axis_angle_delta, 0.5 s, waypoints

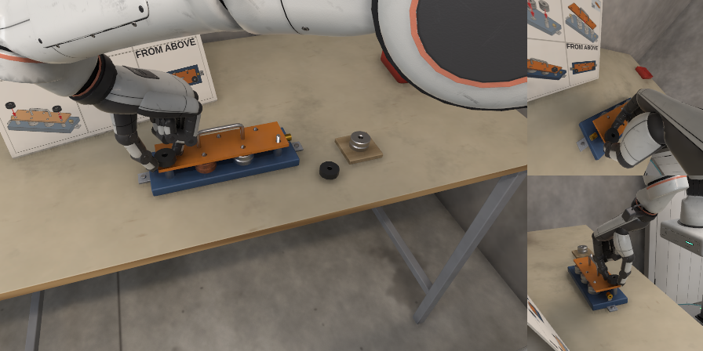R 642 341 72, 0 1 -100, 41 -91 -1, 16, tips 21 40 176, 22 91 178, 10 64 89, -14 60 80, -31 59 72. Camera 139 359 507, 65 -25 -72, -36 -93 0

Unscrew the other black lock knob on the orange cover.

position: 0.0 -0.1 0.1; rotation: -0.02 0.02 1.00 14.2; gripper: 0.1; thumb: 0.1 1.2 -0.3; index: 0.1 -1.0 -0.3; middle: 0.0 0.0 -0.1; ring: -0.1 0.2 -0.1; little: 0.1 0.0 0.0
